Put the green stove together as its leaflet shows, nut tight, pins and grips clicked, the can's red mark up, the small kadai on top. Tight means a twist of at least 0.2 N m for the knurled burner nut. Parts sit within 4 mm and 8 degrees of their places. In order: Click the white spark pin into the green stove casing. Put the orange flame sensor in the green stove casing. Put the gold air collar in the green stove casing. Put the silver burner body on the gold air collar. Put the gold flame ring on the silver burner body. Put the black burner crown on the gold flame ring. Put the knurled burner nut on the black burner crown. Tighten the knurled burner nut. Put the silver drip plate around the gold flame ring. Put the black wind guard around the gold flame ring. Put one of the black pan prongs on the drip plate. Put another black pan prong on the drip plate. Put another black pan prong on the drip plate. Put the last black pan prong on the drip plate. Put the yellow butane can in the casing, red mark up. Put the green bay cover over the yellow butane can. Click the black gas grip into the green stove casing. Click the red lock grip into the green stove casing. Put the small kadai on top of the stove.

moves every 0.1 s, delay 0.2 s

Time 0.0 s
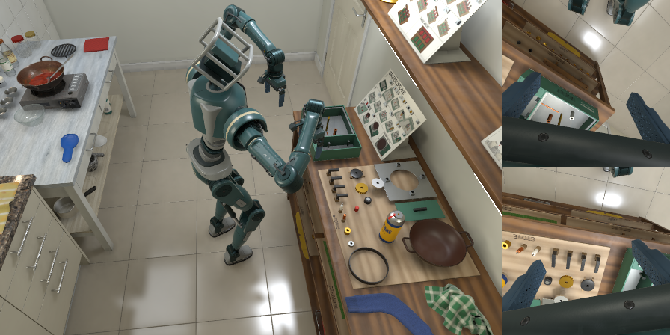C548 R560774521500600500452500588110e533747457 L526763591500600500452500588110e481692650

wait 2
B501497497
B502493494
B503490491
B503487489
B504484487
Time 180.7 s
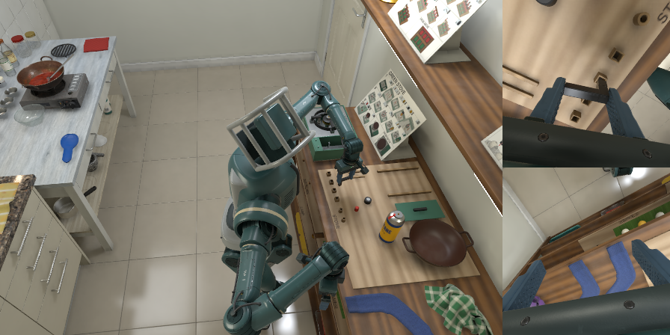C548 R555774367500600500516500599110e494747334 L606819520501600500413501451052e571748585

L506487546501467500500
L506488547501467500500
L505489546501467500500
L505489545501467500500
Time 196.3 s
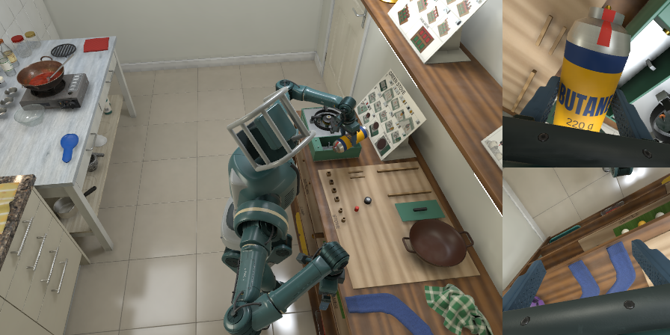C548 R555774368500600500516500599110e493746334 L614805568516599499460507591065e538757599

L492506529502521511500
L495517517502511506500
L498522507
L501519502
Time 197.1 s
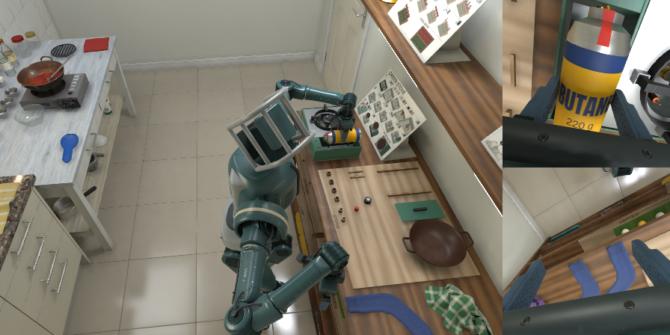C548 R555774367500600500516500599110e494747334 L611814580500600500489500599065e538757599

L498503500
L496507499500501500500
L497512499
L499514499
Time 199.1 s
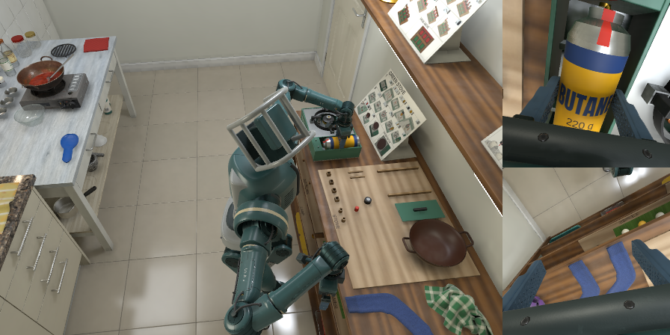C548 R555774367500600500516500599110e494747334 L610826580500600500488500599065e539757599

L500508500
L500504500
hold
hold
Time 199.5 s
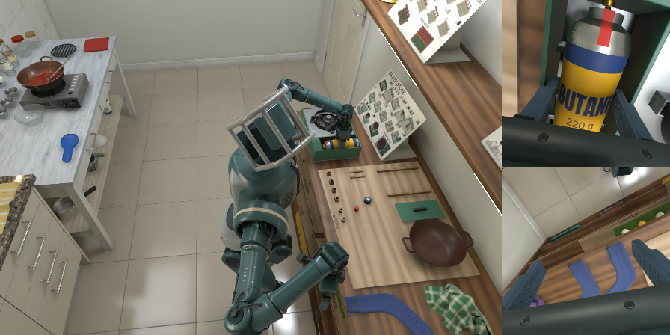C548 R555774367500600500516500599110e494747334 L610831580500600500488500599065e540756599

hold
L500499500500500500514
L500499500500500500503
hold
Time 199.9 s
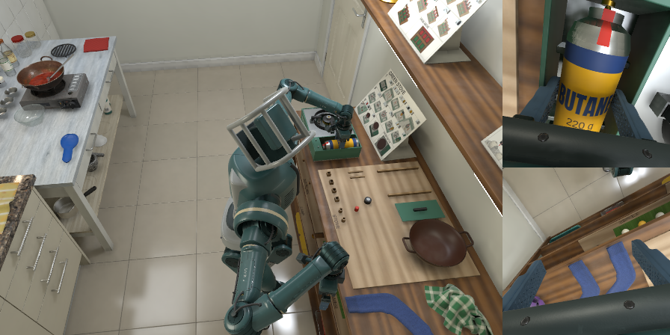C548 R555774367500600500516500599110e494747334 L610831580500600500488500599066e540756599

hold
hold
hold
hold
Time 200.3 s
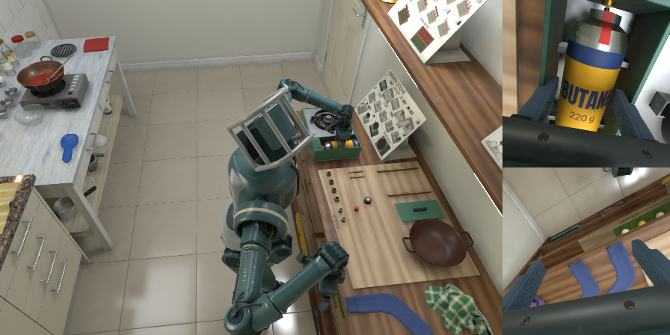C548 R555774367500600500516500599110e494747334 L610831580500600500489500599068e541756599

L500492500
L500483501500500500466
L500475501
L501471498
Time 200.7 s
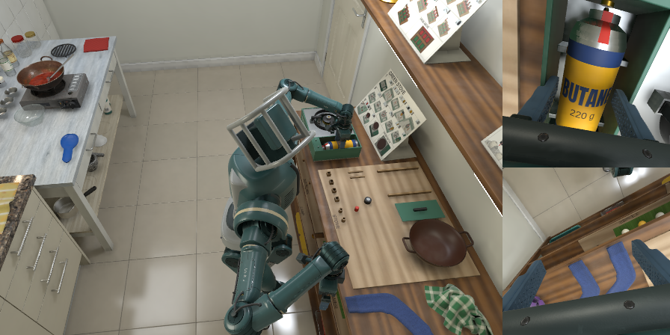C548 R555774367500600500516500599110e494747334 L611827580500600500488500599068e540756599

L512472486500503498500
L523477473501506496500
L531485464501507495500
L534491460500507494500
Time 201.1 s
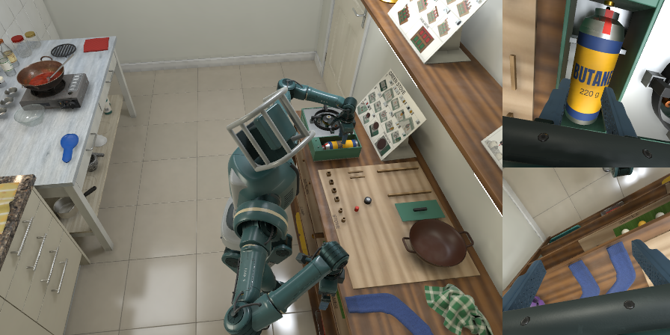C548 R555774367500600500516500599110e494747334 L615816575503600500493500600034e543754599

L535497457500507494500e537485487
L535500456500506494500e537488484
L535502455499506493500e539488480
L537501455499505493500
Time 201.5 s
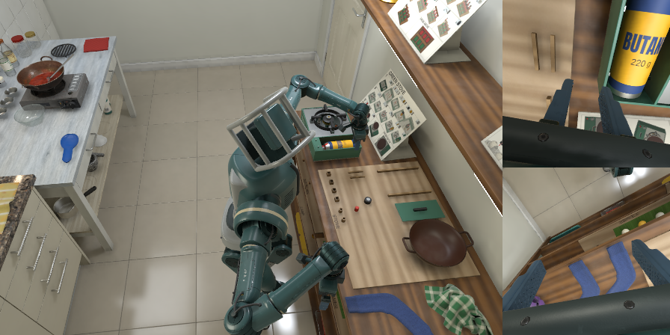C548 R555774367501600500516500599110e494747334 L629814558511599500502500600034e558747593

L537503456499504493500
L537504457499503493500
L536506458499502493500
L536507457499501493500
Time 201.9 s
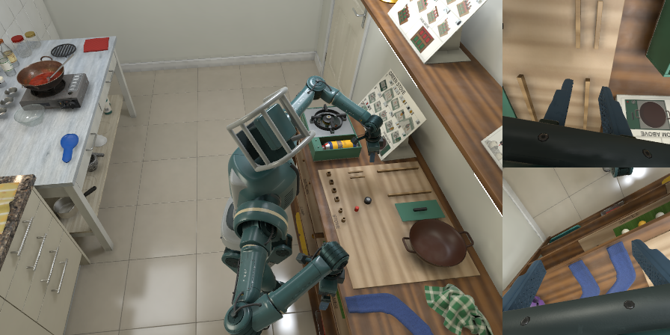C548 R555774367500600500516500599110e494747334 L644816539520598498508500600034e574743582

L536508457500500493500
L538507457500499493500
L539506457499499493500e529502459
L538506457499498493500
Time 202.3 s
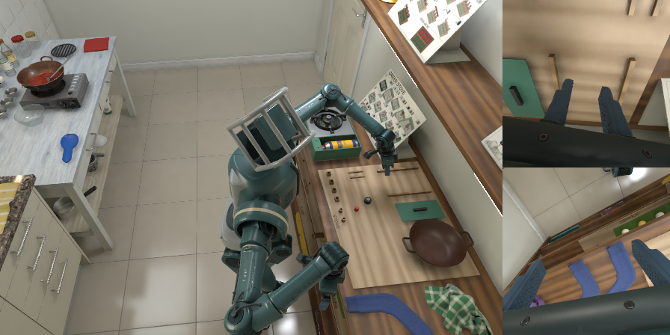C548 R555774367500600500516500599110e494747334 L659819521529596498509500600034e588744568

L537507458500496492500
L536509460500495492500
L536508461500493493500
L536508462500491493500
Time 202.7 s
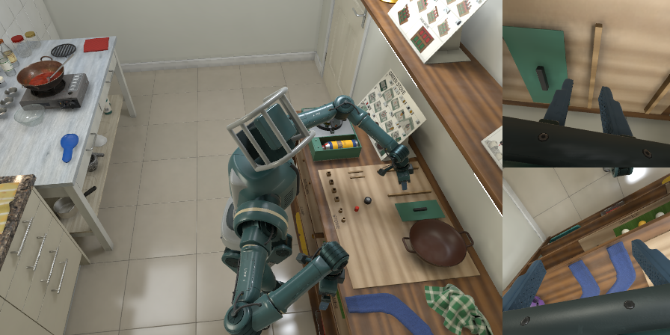C548 R555774367500600500516500599110e494747334 L674822503538592498504500600034e598747548

L533512465500491493500
L528516471500491494500
L517518483
L507517495
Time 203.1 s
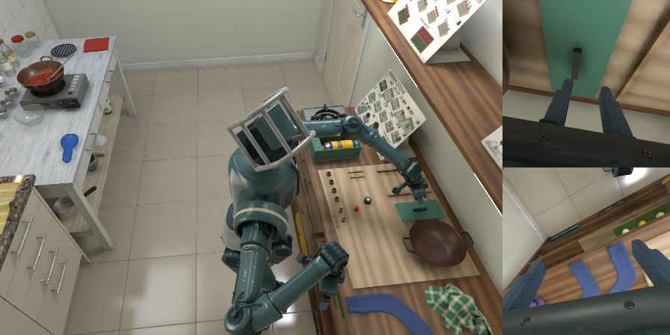C548 R555774367500600500516500599110e494747334 L687827487545589503492501600034e602756525

L502511502501499499500
L501505502
hold
hold
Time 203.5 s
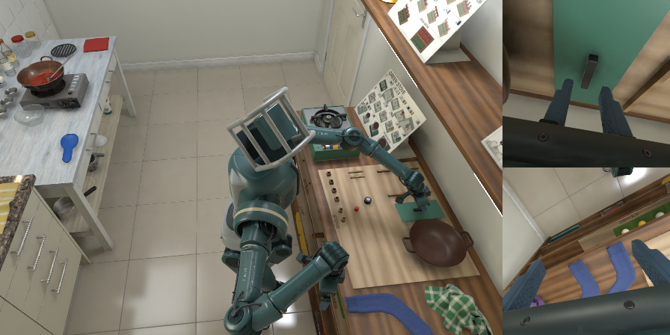C548 R555774368500600500516500599110e494747334 L689832486546589505490500599034e602761520

hold
hold
hold
L500500501
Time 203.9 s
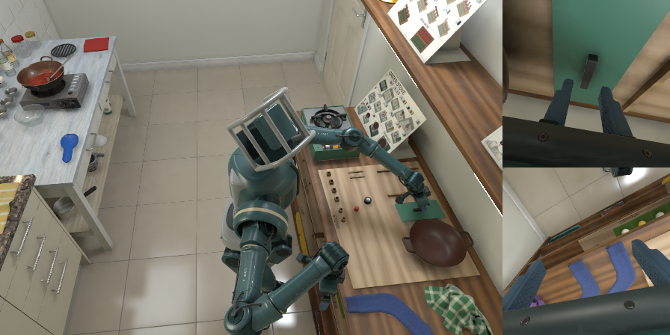C548 R555774367500600500516500599110e494747334 L689832486546588505490500599034e602761520

hold
hold
hold
L499506499
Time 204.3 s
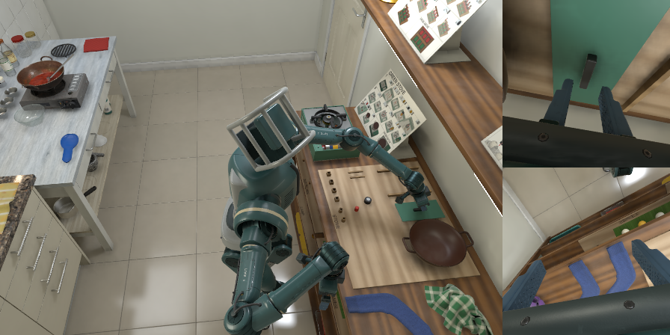C548 R555774367500600500516500599110e494747334 L689832486546588505490500599034e602761521

L499513499500500500487
L498517499
L499515499
L499510499
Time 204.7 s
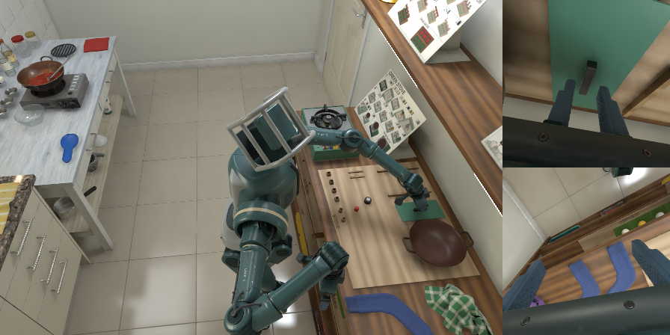C548 R555774367500600500516500599110e494747334 L688836486546588505490500599021e602763519

hold
L500500500
L500500500500500500486
hold
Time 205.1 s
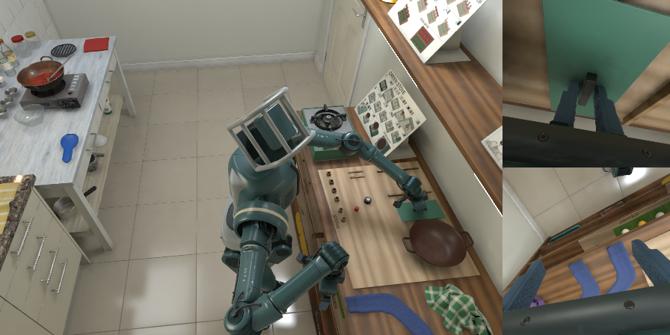C548 R555774367500600500516500599110e494747334 L688839486547588505490500599021e602765518

hold
hold
L500500500500500500494
L500500500500500500494
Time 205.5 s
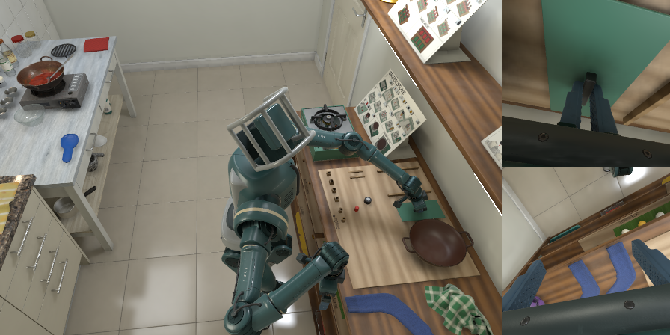C548 R555774367500600500516500599110e494747334 L688839486547588505490500599011e602765518

L500499500
L499494500
L499487501
L500483501
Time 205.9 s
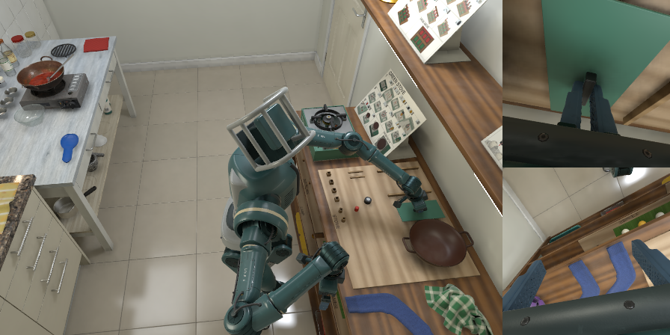C548 R555774367500600500516500599110e494747334 L688838486546588505489500599011e602764519

L500484501
L500490500
hold
hold
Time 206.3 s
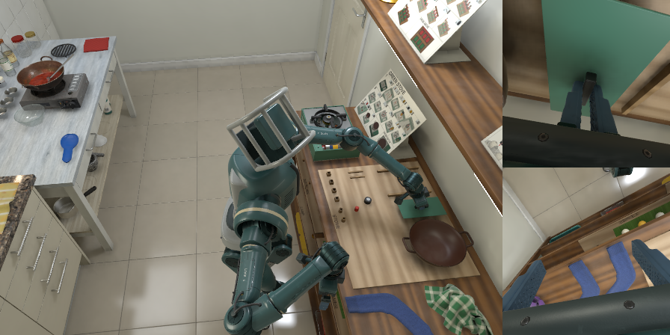C548 R555774367500600500516500599110e494747334 L688832486547588505490500599011e602760521

hold
hold
hold
L500500499
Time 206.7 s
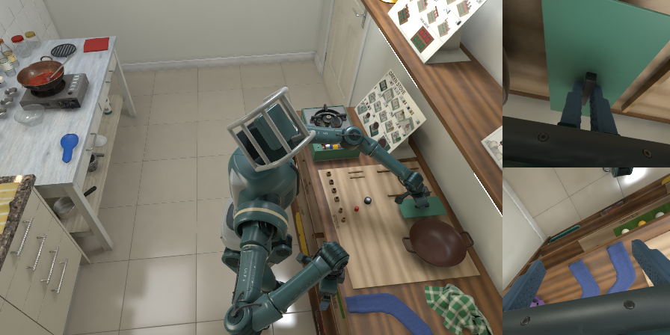C548 R555774367500600500516500599110e494747334 L688832486546588505490500599011e602760521

hold
hold
hold
L497492502500501500500
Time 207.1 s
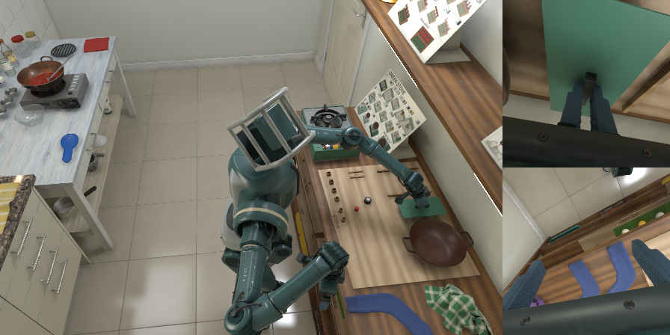C548 R555774367500600500516500599110e494747334 L688832486546588505489500599011e602760521

L494484506500503500500
L485481518500508500500
L474485529500514500500
L467486539500515500500
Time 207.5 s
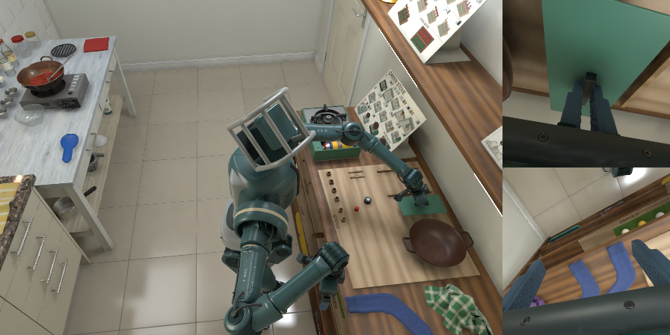C548 R555774367500600500516500599110e494747334 L685827489547588502495500600011e602755530

L464485543500512500500e480476563
L464484542500509501500
L463485541500507501500
L462485542500505501500
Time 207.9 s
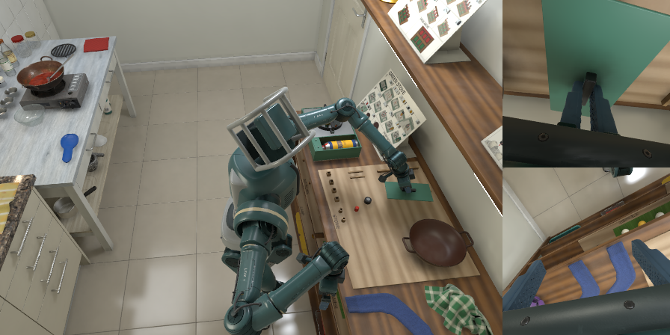C548 R555774367500600500516500599110e494747334 L671821506547588494513500599011e594745556

L461485543500504500500
L462486543
L463488543
L464489545500499501500e451512541
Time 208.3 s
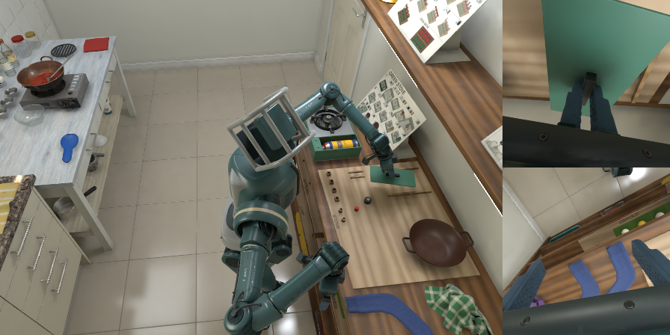C548 R555774367500600500516500599110e494747334 L656815523547588491519500598011e579742577

Re500500500 L463490547500498501500e448516537
L463491548500496500500
L463491547501495500500
L462495547501494501500
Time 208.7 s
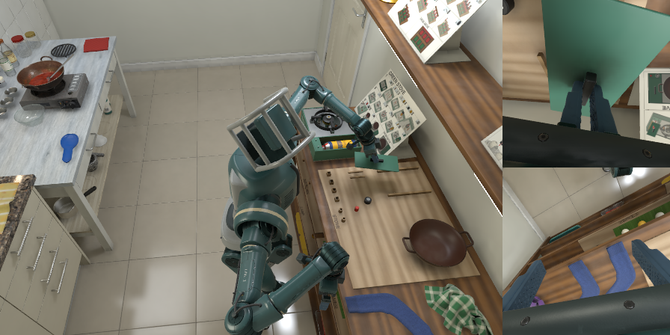C548 R555774367500600500516500599110e494747334 L641811542547588492516501599011e558748593

L462497546501493500500
L463499546500491500500
L464499546500490500500
L464500547500489501500e447526499
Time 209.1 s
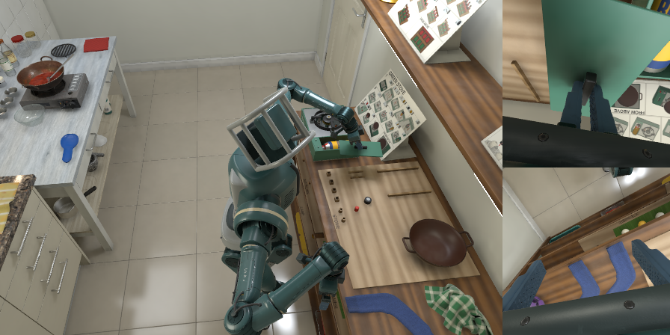C548 R555774367500600500516500599110e494747334 L625809561548588497506500600011e534758600

L465502545501489501500e451524495
L473511534501491500500e462517494
L484520519501495500500e477507496
L493523508e491503498
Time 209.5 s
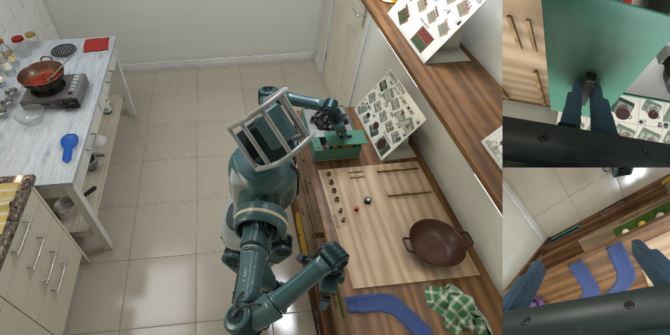C548 R555774367500600500516500599110e494747334 L612810578547588504492500600011e514767599

L498519504500499500500e497501499
L499511502
hold
L500500500
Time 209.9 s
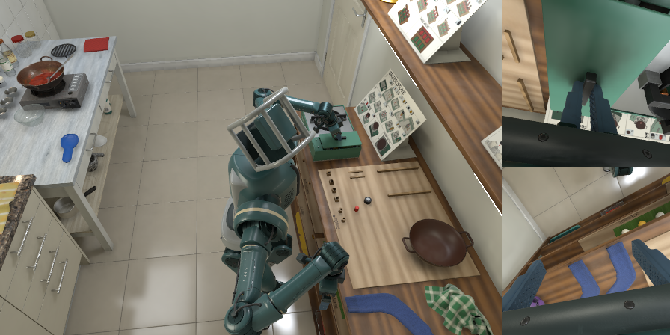C548 R555774367500600500516500599110e494747334 L610818580547588505489500599011e512768598

hold
hold
L499500499497500501500
L498500498495500502500
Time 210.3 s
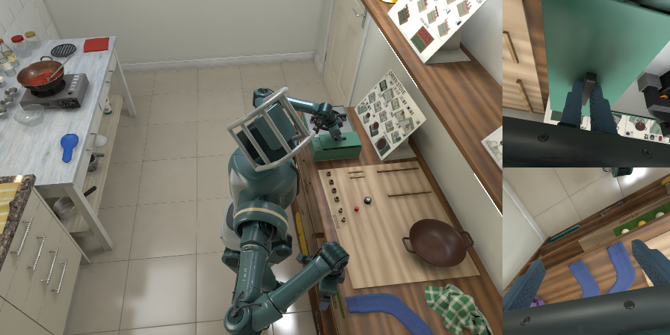C548 R555774367500600500516500599110e494747334 L610818580547588505489500599011e512768598

L498501499496500502500
L499502500
L501502501
L502501502
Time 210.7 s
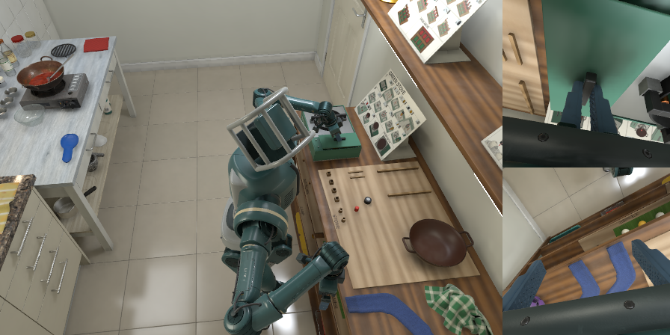C548 R555774367500600500516500599110e494747334 L609819580545589501490505599011e512768598

L502502502502500499500
L501503501504500499500
L499504499504500499500
L498505498
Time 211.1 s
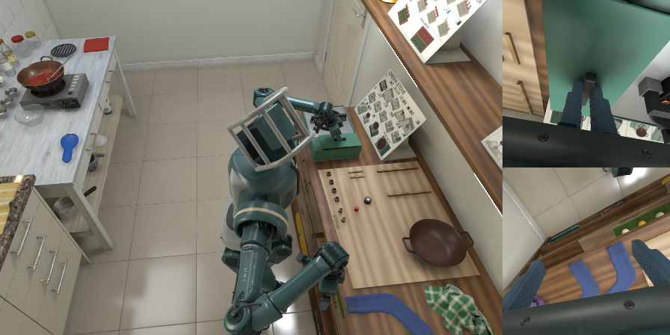C548 R555774367500600500516500599110e494747334 L610820581546589503489502599011e512767598

L498504498
L498503499500500500500
hold
hold
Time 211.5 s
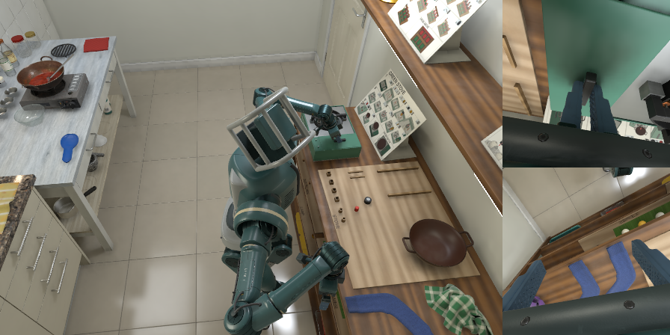C548 R555774367500600500516500599110e494747334 L610822580547588505489500599011e512767598

hold
L499500499500500501515
L499500499500500501513
L499500500
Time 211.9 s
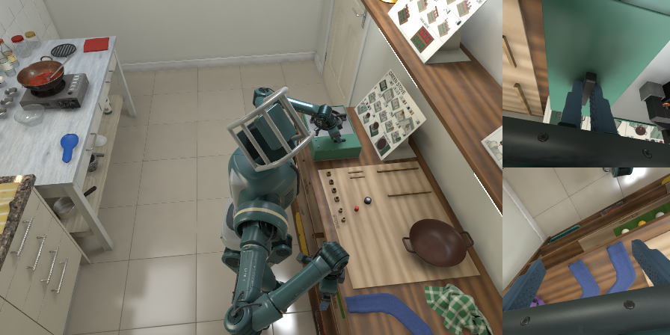C548 R555774367500600500516500599110e494747334 L610822580547588505489500599015e512767598

hold
hold
hold
L500492500500500500528e498505499
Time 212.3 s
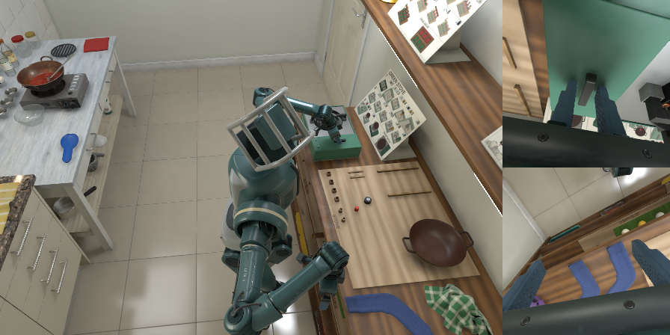C548 R555774367500600500516500599110e494747334 L609822580546588505489500599024e512767598

L500483498500501500500
L503474490500502501500
L506473478500503504500
L511481463499505507500
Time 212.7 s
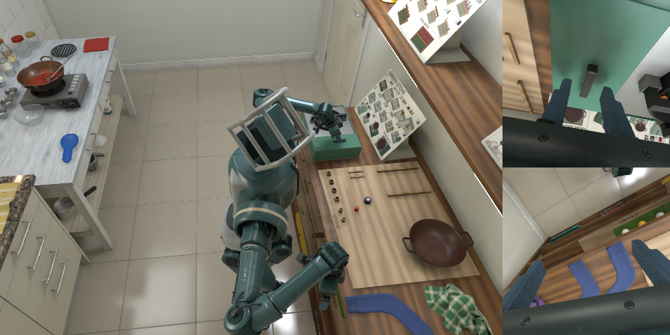C548 R555774367500600500516500599110e494747334 L610815579546589504490500600046e513768598

L514491451499507509500
L516502445500507509500
L516508445500507509500
L517512446499505510500
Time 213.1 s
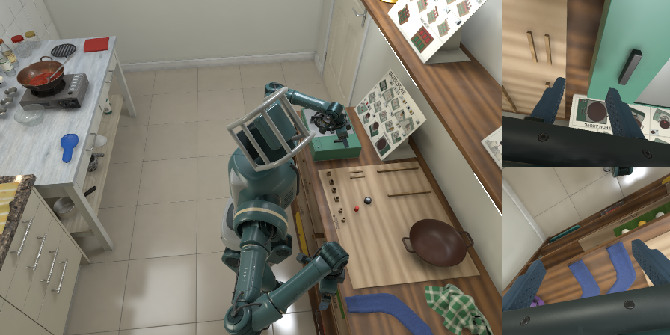C548 R555774367500600500516500599110e494747334 L615811560536593501499500600052e532758600

L517513447499504510500e566472480
L517514448500502509500
L518513449500501509500
L516514449500499509500
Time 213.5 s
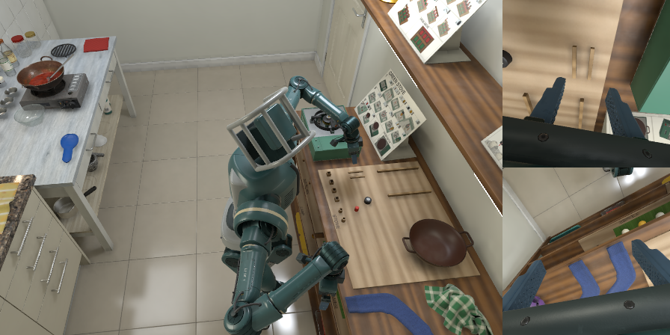C548 R555774367500600500516500599110e494747334 L622816538523597499504500600052e559747592

L516514449500497509500
L516516447500495509500
L517517448499494509500e545501449
L515520452499492508500
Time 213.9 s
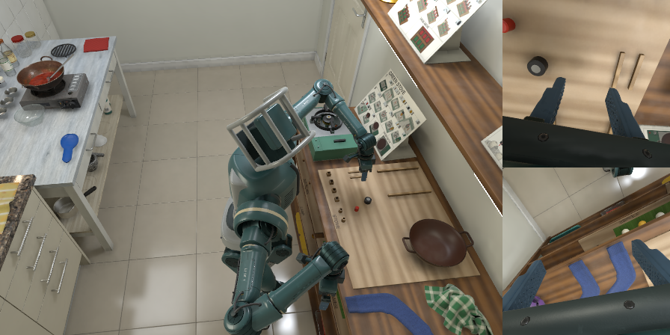C548 R555774367500600500516500599110e494747334 L628822517509600500500500600052e582744574

L512522462499492506500
L507523478499495503500
L503521493
L500513501
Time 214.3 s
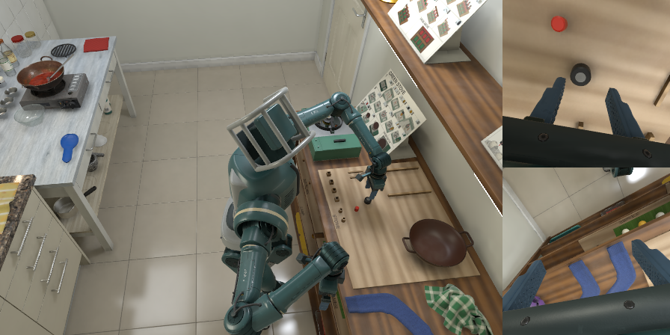C548 R555774367500600500516500599110e494747334 L633831500499600500490500600052e594748558

hold
L500500500
L500500500500500500500
L500501500
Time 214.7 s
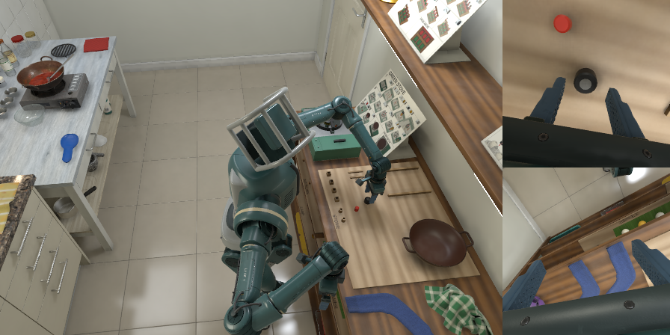C548 R555774367500600500516500599110e494747334 L633835500500600500490500600052e594749557

L500507500
L501514499500500500490
L500517499
L500516499
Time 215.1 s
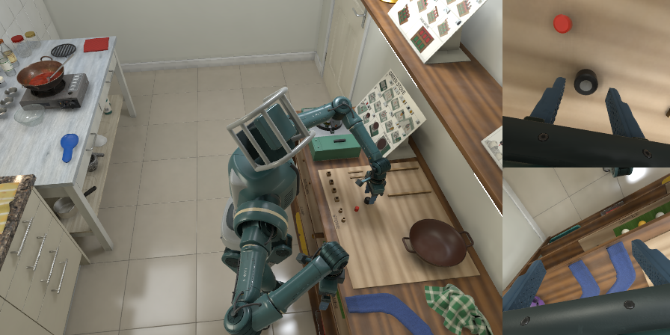C548 R555774367500600500516500599110e494747334 L633837500500600500490500600052e595751557

L499510500
hold
hold
L500500500500500500481
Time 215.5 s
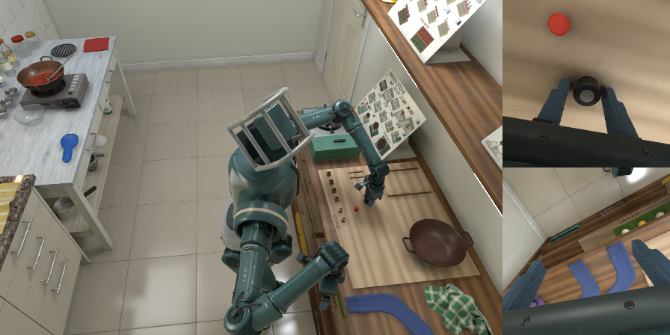C548 R555774367500600500516500599110e494747334 L633842500500600500490500600042e595753556

hold
hold
hold
L500500500500500500490
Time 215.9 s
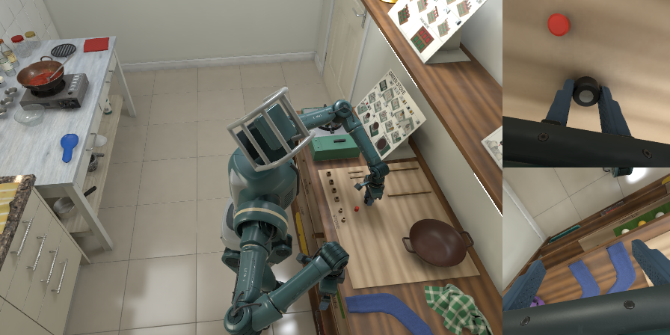C548 R555774367500600500516500599110e494747334 L633842500500600500490500600031e595753556

L500500500500500500490
L500499500
L500493500
L500487500
